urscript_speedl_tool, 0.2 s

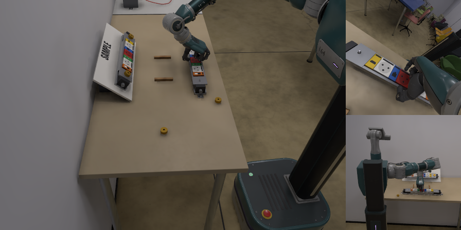R 114 705 1061, 0 100 8, 100 0 7, 33, tips 16 14 112, 16 79 112, 7 45 63, -10 43 56, -22 42 51. Base. Camera 744, 1 70 71, 100 -2 0

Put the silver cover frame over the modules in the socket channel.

speedl(in_tool([0.000, -0.001, -0.004, 0.00, 0.00, 0.00]), a=5)
rq_move(209)
set_thumb([-0.006, -0.052, 0.016])
set_index([-0.007, 0.052, 0.019])
set_middle([0.000, 0.000, 0.000])
set_ring([0.000, 0.000, 0.000])
set_little([0.000, 0.000, 0.000])
set_base([0.000, 0.000, 0.00])
